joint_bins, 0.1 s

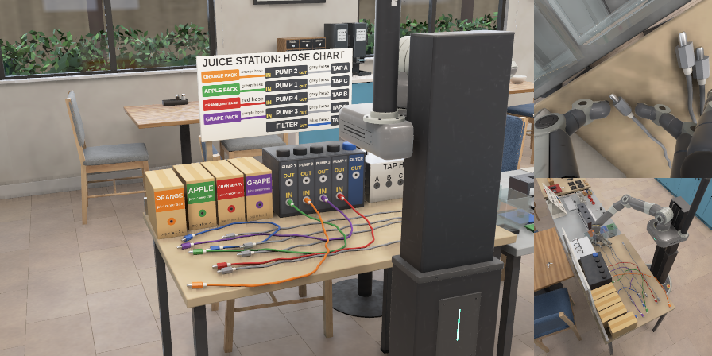R joints 68 93 50 70 -88 63 -173, 538 -376 809, -3 7 -100, -87 49 6, 35, tips 0 -30 158, 30 125 157, 0 28 160, -30 124 157. Torso joints 979. Base. Camera -1181 764 1508, 92 -28 -29, -30 -96 -2

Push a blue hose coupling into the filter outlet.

128 129 128 127 128 127 132 44 128 133 128 128 128 128 128 124 128 128 128 128 128 128 128 128
